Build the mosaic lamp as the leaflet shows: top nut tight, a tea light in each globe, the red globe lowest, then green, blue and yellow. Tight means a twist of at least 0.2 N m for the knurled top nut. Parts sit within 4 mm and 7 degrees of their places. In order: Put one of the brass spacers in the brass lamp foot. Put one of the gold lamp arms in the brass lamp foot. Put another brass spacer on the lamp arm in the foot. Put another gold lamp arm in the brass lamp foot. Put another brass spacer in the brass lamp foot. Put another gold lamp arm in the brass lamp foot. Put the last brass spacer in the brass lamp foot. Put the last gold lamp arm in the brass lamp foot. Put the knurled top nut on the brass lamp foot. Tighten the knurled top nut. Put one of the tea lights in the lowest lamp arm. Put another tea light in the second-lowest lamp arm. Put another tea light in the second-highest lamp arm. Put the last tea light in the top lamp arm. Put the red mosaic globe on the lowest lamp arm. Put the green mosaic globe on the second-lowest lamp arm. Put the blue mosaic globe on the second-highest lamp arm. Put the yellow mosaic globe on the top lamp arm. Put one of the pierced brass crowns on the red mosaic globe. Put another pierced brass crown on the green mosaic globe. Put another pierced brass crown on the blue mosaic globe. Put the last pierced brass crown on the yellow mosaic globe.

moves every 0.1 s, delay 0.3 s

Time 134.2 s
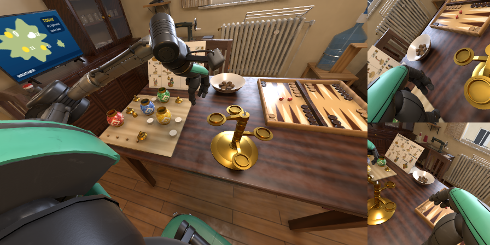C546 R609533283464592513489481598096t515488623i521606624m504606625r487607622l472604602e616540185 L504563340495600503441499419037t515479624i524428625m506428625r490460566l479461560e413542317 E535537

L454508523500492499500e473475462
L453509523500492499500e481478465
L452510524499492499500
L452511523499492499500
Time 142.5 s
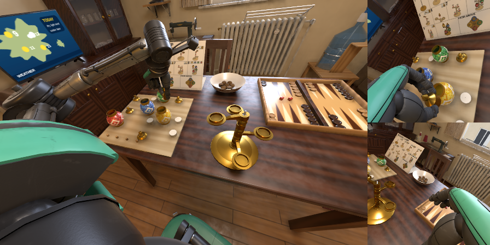C546 R609533283464592513489481598096t515488623i521606624m504606625r487607622l472604602e616540185 L477566353500600500549500413018t515471624i524438626m506437626r490457556l478458551e407538314 E535537

L520493489500494500500e519472511
Re500502501 L531489484500491500500e533462514
L539487480500489500500e546457514
L545486477500487500500e554455510
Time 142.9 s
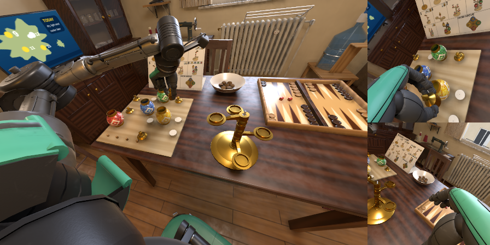C546 R609533283464592513489482598096t515488623i521606624m504606625r487607622l472604602e616540185 L483564351500600500553500415018t515471624i524438626m506437626r490457556l478458551e412529317 E535537

L549486475499487500500e559457505
L550488474499487500500e562464500
L549490474499486500500e562467493
L550491475500486500500e561465484
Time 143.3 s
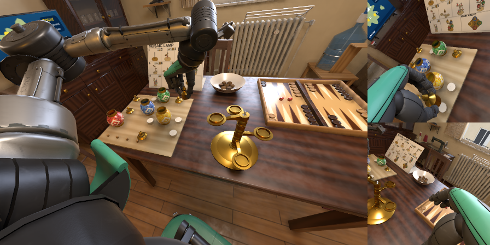C546 R609533283464592513489481598096t515488623i521606624m504606625r487607622l472604602e616540185 L498560343500600501566500425018t515471624i524438626m506437625r490457556l478458551e430512322 E535537

L550491475500487499500e561467476
L549494475500487499500e559472470
L545498477500488499500e554480469
L536503482500490499500e543490475
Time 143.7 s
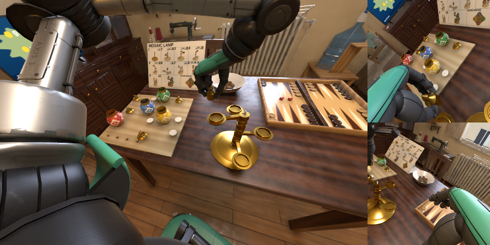C546 R609533283464592513489482598096t515488623i521606624m504606625r487607622l472604602e616540185 L519555332499600500580501440018t515471624i524438626m506437625r490457556l478458551e456497319 E535537

L524508487499493499500e529500486
L511511494e515505496
L503510498e504505502
L500509500
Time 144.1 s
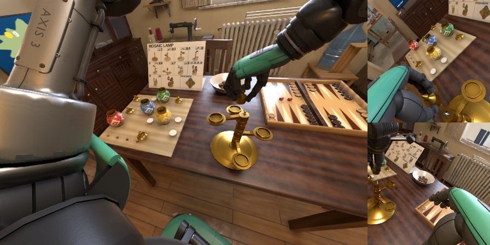C546 R609533283464592513489481598096t515488623i521606624m504606625r487607622l472604602e616540185 L538555323500600501589501455018t515471624i524438626m506437625r490457556l478458551e479488307 E535537

L500506500
L500503500
hold
L499500500
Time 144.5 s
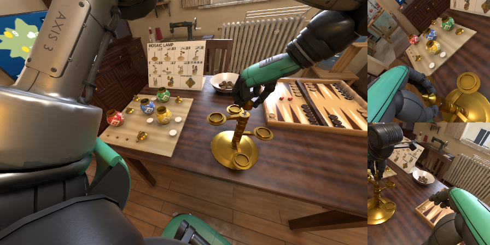C546 R609533283464592513489481598096t515488623i521606624m504606625r487607622l472604602e616540185 L541559321500600500591500458018t515471624i524438626m506437625r490457556l478458551e483490306 E535537

hold
L499500499
L499502498501500501500
L499504498
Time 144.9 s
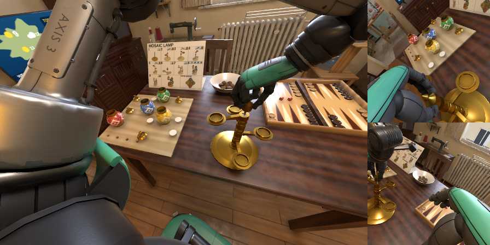C546 R609533283464592513489481598096t515488623i521606624m504606625r487607622l472604602e616540185 L541560321500600500590499457018t515471624i524438626m506437625r490457556l478458551e483490307 E535537

L499506499
L500506500
hold
hold
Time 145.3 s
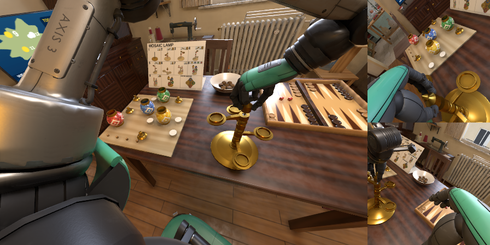C546 R609533283464592513489481598096t515488623i521606624m504606625r487607622l472604602e616540185 L541561320500600501590501457018t515471624i524438626m506437625r490457556l478458551e484490307 E535537

hold
hold
hold
L499500499
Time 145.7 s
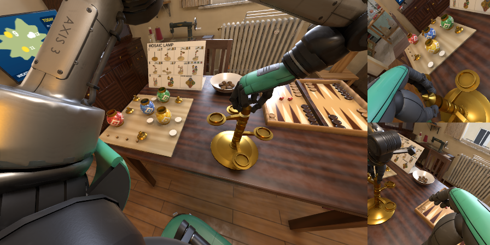C546 R609533283464592513489481598096t515488623i521606624m504606625r487607622l472604602e616540185 L541563320500600501590501457018t515471624i524438626m506437625r490457556l478458551e484491307 E535537

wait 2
L500501500
L500503500
L499504500
L499503500500504500500
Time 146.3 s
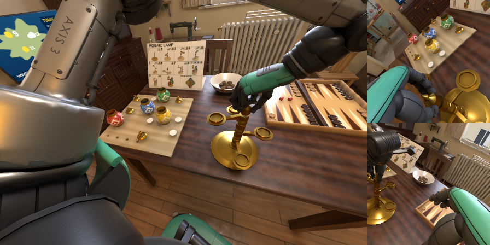C546 R609533283464592513489481598096t515488623i521606624m504606625r487607622l472604602e616540185 L541563320500600501590501457018t515471624i524438626m506437625r490457556l478458551e484491307 E535537

L499501500500523500500
L500501499499543500500e478488502
L500501499499554500500
L499500500500556500500
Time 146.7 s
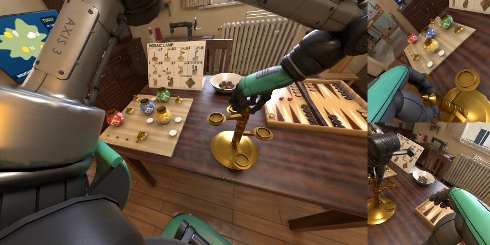C546 R609533283464592513489481598096t515488623i521606624m504606625r487607622l472604602e616540185 L541564320499600501590501456018t515471624i524439625m506438625r490457556l478458551e484491307 E535537

L499500500500557500500e455496510
L500501499500557500500
L500500499500557500500e447509514
L499500499499557500500
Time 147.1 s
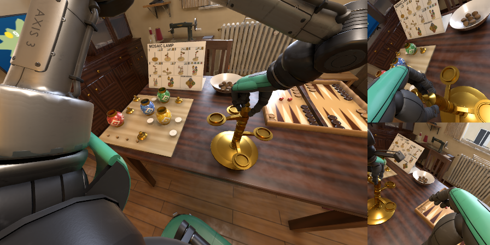C546 R609533283464592513489481598096t515488623i521606624m504606625r487607622l472604602e616540185 L541564320500600500540500408018t516471624i524438625m506438625r490457556l478458551e472488310 E535537

L499500499499557500500t500483495i498509497e446523513
L499500499499556500500
L499500499500552499500
L499500499500548499500e472527508
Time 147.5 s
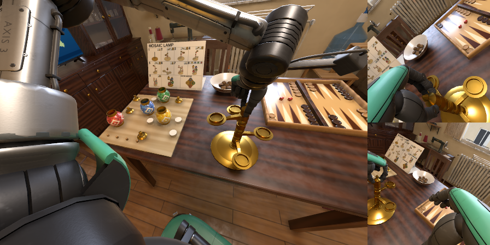C546 R609533283464592514489481598096t515488623i521606624m504606625r487607622l472604602e616540185 L541564320499600500459500409018t516471624i524438626m506438625r490457556l478458551e451491316 E535537

L499500499499546499500e483529509
L499500499499545500500e492540514
L499500500499545500500e500548517
L499500500499549500500e512545515
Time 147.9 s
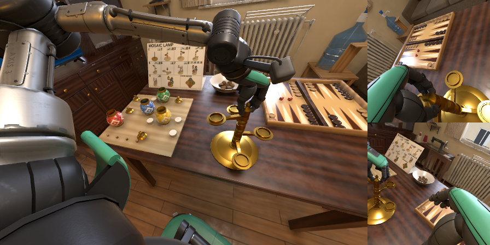C546 R609533283464592513489481598096t515488623i521606624m504606625r487607622l472604602e616540185 L541564320499600501408499462018t516471624i523438626m506437625r490457556l478458551e435502320 E535537

L499500500499554500500
L499500500499556500500t499484495
L499500500499553500500e539509507
L499500500499534500500
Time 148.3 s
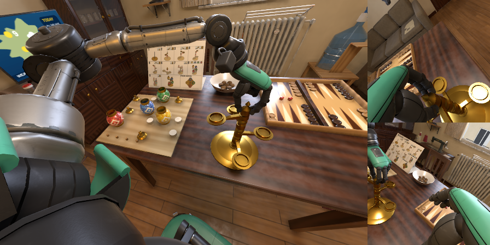C546 R609533283464592513489481598096t515488623i521606624m504606625r487607622l472604602e616540185 L540564320499600501404499528018t515471624i523438625m506437625r490457556l478458551e435520326 E535537

hold
L499500500500502500500
hold
hold
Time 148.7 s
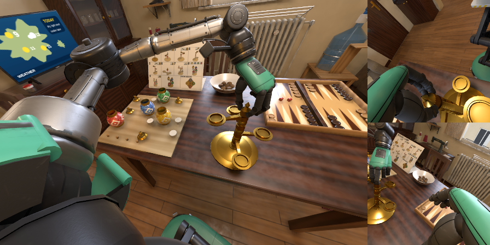C546 R609534283464592513489482598096t515488623i521606624m504606625r487607622l472604602e616540185 L540565320500600500444500583018t514471624i523438625m506437625r490457556l478458551e448525329 E535537

Lt501488497i499507498m500507497
Lt500496499i500502499m500502499
Lt500501500i500499500m500499500
Lt500501500i500499500m500499500
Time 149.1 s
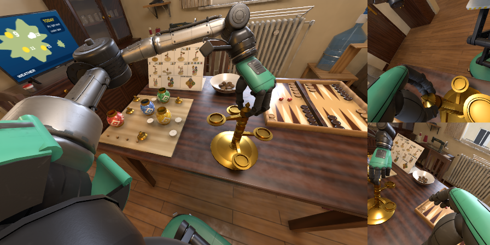C546 R609534283464592513489481598096t515488623i521606624m504606625r487607622l472604602e616540185 L540565320500600500446500584020t514472624i524438625m506436625r490457556l478458551e449525329 E535537

Lt500502500i500498500m500498500
Lt500502500i500498500m500498500
Lt500505500i500493500m500494500r500501501l500501501
Li500493500m500494500r500501502l500500503
Lt501503500r500502506l500501504
Lr500501504l501502506
Li500499500r500503504
Lr500502503l500500502
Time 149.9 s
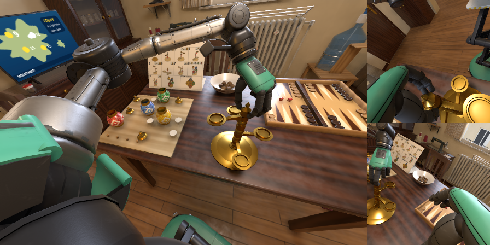C546 R609533283464592513489481598096t515488623i521606624m504606625r487607622l472604602e616540185 L540565320500600500446500584032t514477624i524430625m506430626r490458557l478458552e449525329 E535537

L501500501500496500500r500501503l500500502
L501500501500477500500
L500499501500456500500
L499499500500447500500r500499501l501501501e461488492
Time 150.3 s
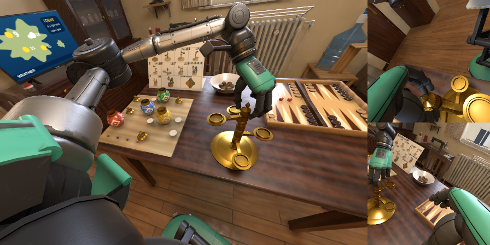C546 R609533283464592513489481598096t515488623i521606624m504606625r487607622l472604602e616540185 L540565320500600500446500584035t515478624i524428625m506428626r490461563l478460558e449525329 E535537

L499499499500447499500r500499501
L500499499500449499500r500499501
L501498499501451499500e488480492
L500499499501452500500
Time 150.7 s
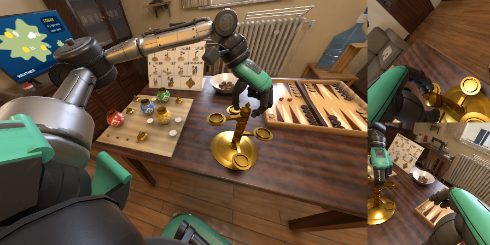C546 R609533283464592513489481598096t515488623i521606624m504606625r487607622l472604602e616540185 L541565321499600500411499546035t515478624i524428625m506428626r490461565l479461559e439522327 E535537

L500499499501451499500
L500500500500449500500e521479499
L501499500500447500500
L501499500501444500500e546474497
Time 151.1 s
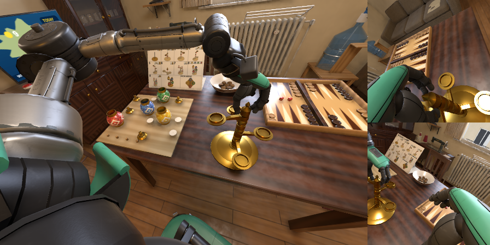C546 R609533283464592513489481598096t515488623i521606624m504606625r487607622l472604602e616540185 L541565320499600500403499476035t515478624i524428625m506428626r490460566l479461560e433515324 E535537

L501499500502443501500
L500499500501442501500e557481492
L500499500501442501500
L500500500501443501500e553485484
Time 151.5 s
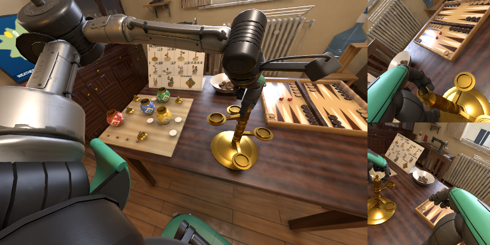C546 R609533283464592513489481598096t515488623i521606624m504606625r487607622l472604602e616540185 L541565320501600499447499415035t515478624i524428625m506428626r490460566l479461560e445506324 E535537

L500500499500443501500e549477475
L500498499500442501500e544477471
L500498499500442501500e538492479
L500499500500448501500
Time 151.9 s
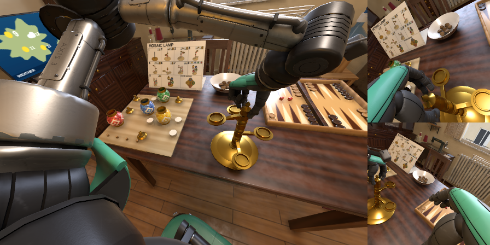C546 R609533283464592513489481598096t515488623i521606624m504606625r487607622l472604602e616540185 L541565320501600500528499404035t515478624i524428625m506428626r490460566l479461560e467499319 E535537

L500500500500469501500
L499500500500489501500
hold
hold
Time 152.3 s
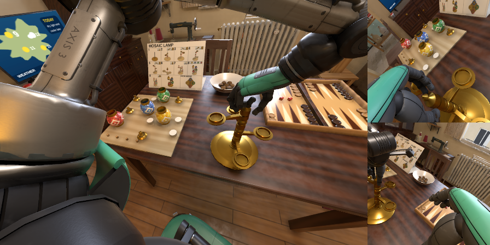C546 R609533283464592513489481598096t515488623i521606624m504606625r487607622l472604602e616540186 L541564320501600501589500455035t515478624i524428625m506428626r490460566l479461560e482495311 E535537

hold
Lt500499500i500501500m500501500
Lt500495500i500505500m500506500
Li500505500
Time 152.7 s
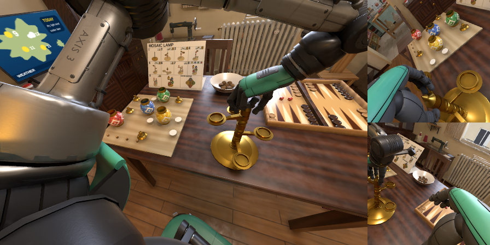C546 R609533283464592513489481598096t515488623i521606624m504606625r487607622l472604602e616540185 L541564320500600501593501464035t515478624i524428625m506428626r490460566l479461560e484496311 E535537

Lt500495500i500505500m500506500
Lt500496500i500505500m500506500
Lt500501500i500505500m500506500
Li500506500m500503500
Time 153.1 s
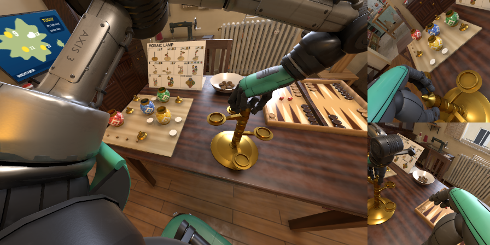C546 R609533283464592513489481598096t515488623i521606624m504606625r487607622l472604602e616540185 L541564320500600501593501464027t515474624i524432625m506433626r490460566l479461560e484496311 E535537

Li500506500m500500499
Lt501492498i500502499m500504498l500500499
Lt501486497i499503498m500506497r500500497l500500498
Lt501485497i499504498m500507498l501500497
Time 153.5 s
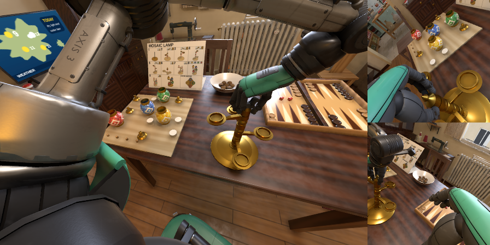C546 R609533283464592513489481598096t515488623i521606624m504606625r487607622l472604602e616540185 L541564320500600501593501464022t515474625i524438626m506437626r490460566l479461560e484496311 E535537

L500500500500515499500t501487497i499505498r500500497
L500500500499537499500r500500497l501500497e483489501
L500500500500552500500i499506498m499508497r500500497
L500500500500556500500t500487496i499507498r500500497l500500498
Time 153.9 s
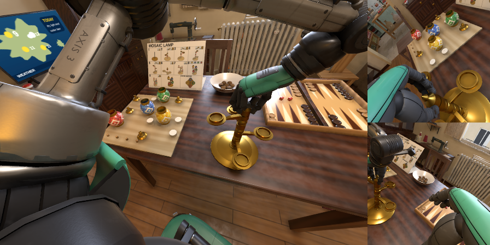C546 R609533283464592513489481598096t515488623i521606624m504606625r487607622l472604602e616540185 L541564320500600501592500462019t515472624i524438625m507437626r490460563l479461557e484496311 E535537

L500499500500557500500t500485496m500509497r500500497l500500498e460494509
L500499500500557500500t500483495i498508497m500509496l500500498
L499499500500557500500i498508498r499499498l500499498e449505512
L499499500500557500500
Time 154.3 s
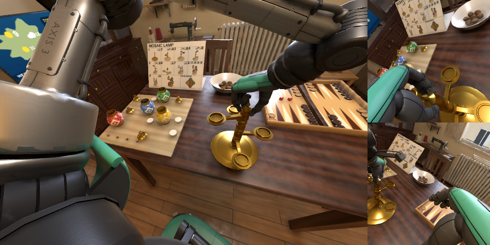C546 R609533283464592513489481598096t515488623i521606624m504606625r487607622l472604602e616540185 L541564320500600500542500409019t516472624i524438625m506438626r491460560l479461555e474492313 E535537

L499500500500557499500l500499499e446519510
L499500500500556499500r500499499l500499499
L499500500500554500500
L499500500500551500500
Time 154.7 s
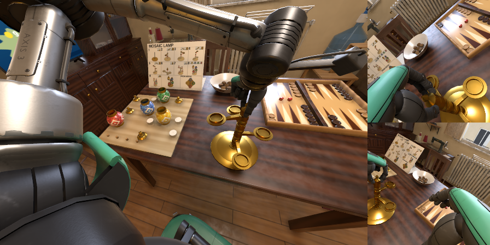C546 R609533283464592513489481598096t515488623i521606624m504606625r487607622l472604602e616540185 L541565320499600500460500408018t516472624i523438625m506438625r490459557l479460552e453494318 E535537

L499500500499548500500i499508497r500498499l500499499e478522504
L499500501499546500500
L500500501499545500500e497533511
Re500499500 L500499501498548500500e509543515
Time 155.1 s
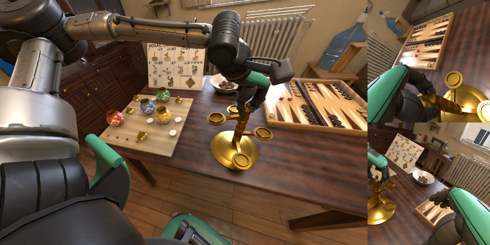C546 R609533283464592513489481598096t515488623i521606624m504606625r487607622l472604602e616540185 L541564320499600501407500463018t516471624i523438626m506438625r490459557l478459551e435505321 E535537

L499500502498552500500
L500500501498555500500
L500500501499556501500t498484495
L500499500498542500500
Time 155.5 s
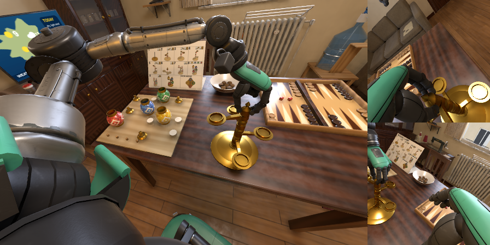C546 R609533283464592513489481598096t515488623i521606624m504606625r487607622l472604602e616540185 L541564320500600501405499531018t516471624i524438625m506438625r490457556l478458551e434518325 E535537

L500499500498520500500
hold
L500499500499501501500
hold
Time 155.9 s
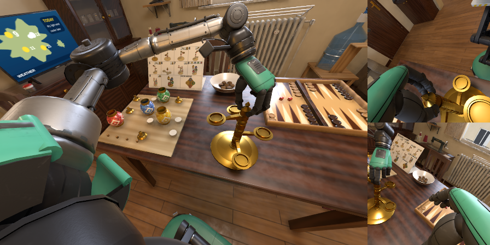C546 R609533283464592513489481598096t515488623i521606624m504606625r487607622l472604602e616540185 L540564320501600501444500583018t516471624i524438625m506438625r490457556l478458551e448525329 E535537

Lt498485496m500509497
Lt499493498i499504499m500504499
Lt500500499i500499500m499500500
Lt500501500m500499500
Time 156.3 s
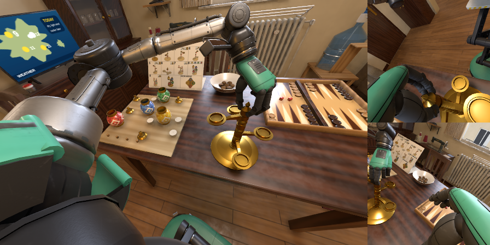C546 R609533283464592513489481598096t515488623i521606624m504606625r487607622l472604602e616540185 L541564320500600500446500584018t516471624i524438625m506437626r490457556l478458551e449526329 E535537

Lt500501500i500498500m500498500
Lt500502500i500498500
Lt500503500i500497500m500497500
Lt499506500i500493500m500493499r500501502l500501501
Lt499504500r500502506l501502505
Lr500501504l500501504
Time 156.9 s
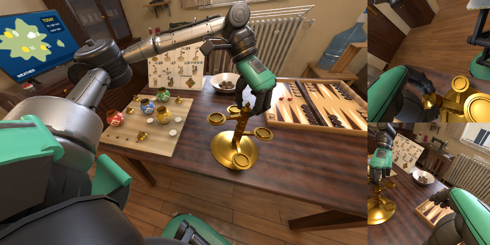C546 R609533283464592513489481598096t515488623i521606624m504606625r487607622l472604602e616540185 L541564321500600500446500584024t516474624i524435625m506435626r490457556l478458551e450525329 E535537

Lr500501503l500501503
L500500500500485500500r500502504l501502503
L500500500501463501500e470493496
L498500501501449500500l501501502
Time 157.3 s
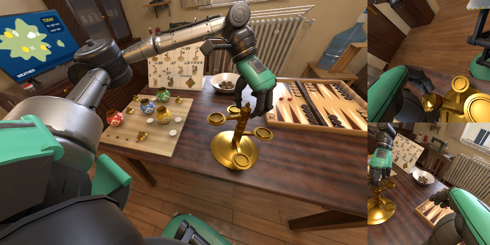C546 R609533283464592513489481598096t515488623i521606624m504606625r487607622l472604602e616540185 L541564320500600500446500584035t515478624i524428625m506428625r490459560l478460555e450526329 E535537

L498499499500446499500r500500502l500500501
L499499499500448499500l500499501e473484491
L501499499500451499500r500499501
L501499500500452499500l500499501
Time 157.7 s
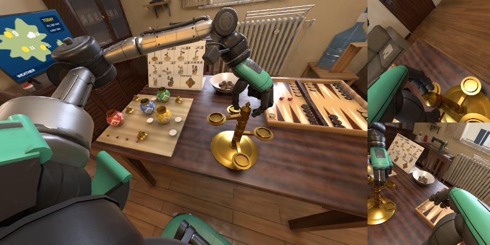C546 R609533283464592513489481598096t515488623i521606624m504606625r487607622l472604602e616540185 L540564321499600501410499544036t515479624i524428625m506428625r490461564l479462558e440523328 E535537

L500499500500451500500
L500499500501450500500e517477498
L500499500501448500500
L500500500501445500500
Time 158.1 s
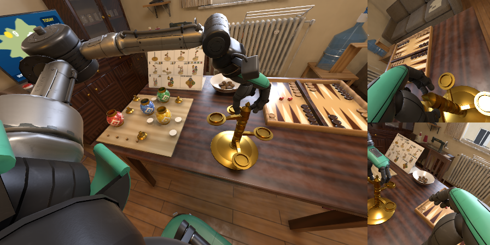C546 R609533283464592513489481598096t515488623i521606624m504606625r487607622l472604602e616540185 L541564320500600499403500474036t515479624i524428625m506428625r490460566l479461559e432517325 E535537

L501500500501443501500e550477498
L501499500501442501500
L500499500501442501500e557484491
L499500500500442501500e554487487
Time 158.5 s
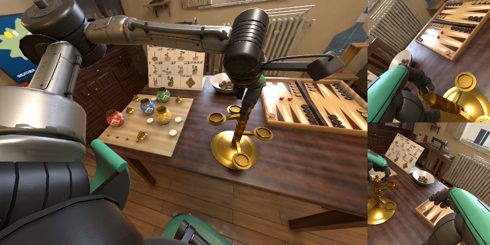C546 R609533283464592513489481598096t515488623i521606624m504606625r487607622l472604602e616540185 L541564320501600499449499414036t515479624i524428625m506428625r490460566l479461559e443508324 E535537

L499500500500443502500e550480479
L500500499500443502500e547471469
L500498499501442501500e542475468
L500498499500443501500e534494480
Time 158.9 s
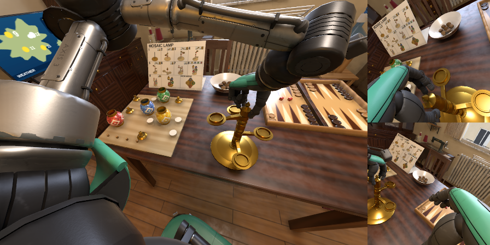C546 R609533283464592513489481598096t515488623i521606624m504606625r487607622l472604602e616540185 L541564320501600499530499405036t515479624i524428625m506428625r490460566l479461559e465501321 E535537

L500499500500460501500
L500500501500482500500
hold
L499499499499500500500
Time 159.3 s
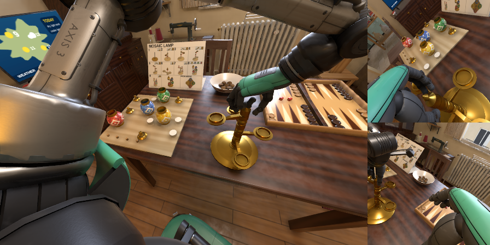C546 R609533283464592513489481598096t515488623i521606624m504606625r487607622l472604602e616540186 L541564320500600500590500457036t515479624i524428625m506428625r490460566l479461559e482493310 E535537

hold
Li500501500m500501500
Lt500496500i500505500m500505500
Li500505500
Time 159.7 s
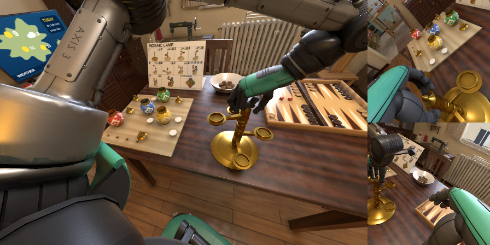C546 R609533283464592513489481598096t515488623i521606624m504606625r487607622l472604602e616540185 L541564320500600500593500464036t515479624i524428625m506428625r490460566l479461559e484495310 E535537

Lt500496500i500505500m500505500
Lt500496500i500505500m500505500
Li500505500m500505500
Lt500496500i500506500m500505500
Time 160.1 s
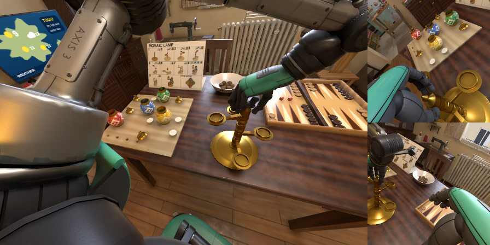C546 R609533283464592513489481598096t515488623i521606624m504606625r487607622l472604602e616540185 L541564320500600500593500464028t515475624i524433625m506433625r490460566l479461559e484495310 E535537

Lt500499500i500501500m500501500
Lt500493498i499504498m500503498r500500499l500500499
Lt501486496i498506497m500506497r500500497l500500497
L500500500500501500500t501483495i498508497m500507497l501500497
L500500500500517500500r500500497
